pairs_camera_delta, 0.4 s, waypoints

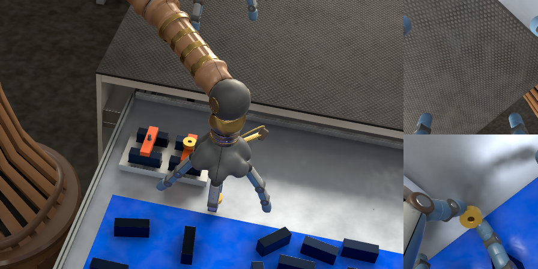R 31 139 1506, -9 73 68, -18 66 -73, 24, tips 0 -22 177, 116 0 177, 0 22 177, -124 0 174. L 20 -321 1640, -9 73 68, -33 62 -71, 195, tips 0 110 179, 110 0 179, 0 -110 179, -110 0 179. Camera 1147, 8 -73 -68

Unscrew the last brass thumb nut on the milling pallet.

R: position x=+0 y=+1 z=+2 rotation rx=+0.0 ry=+0.0 rz=-0.1 grip=-14 thumb thumb_x=+0 thumb_y=+27 thumb_z=-18 index index_x=+0 index_y=+0 index_z=+0 middle middle_x=+0 middle_y=-40 middle_z=-29 ring ring_x=-4 ring_y=+0 ring_z=-3 | L: position x=+0 y=+0 z=+0 rotation rx=+0.1 ry=+0.0 rz=-0.1
